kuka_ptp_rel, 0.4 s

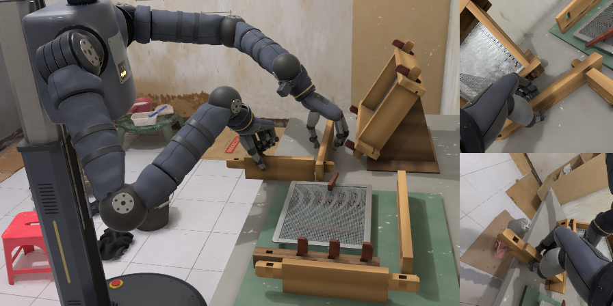R joints 22 34 -28 124 50 -78 -36, 466 -125 863, 33 -8 -94, 24 97 0, 6, tips 15 28 124, 16 54 126, 7 44 68, -10 40 60, -21 40 55. L joints 80 12 -94 77 -129 60 -120, 627 -44 865, -1 0 -100, -96 29 1, 30, tips 15 -24 124, 20 -69 125, 4 -69 125, -13 -70 122, -28 -72 109. Torso joints 663. Camera 472 -1287 1413, -7 91 -41, 100 4 -8

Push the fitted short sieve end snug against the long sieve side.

R: PTP_REL {A1 -0.16, A2 0.51, A3 0.35, A4 0.03, A5 0.87, A6 0.17, A7 -0.68}
R: GRIP(0.0)
R: SET_middle({middle_x 0.0, middle_y 0.1, middle_z -3.3})
R: SET_ring({ring_x 0.1, ring_y 1.1, ring_z -3.1})
R: SET_little({little_x -0.3, little_y 1.0, little_z -2.3})
L: GRIP(30.6)
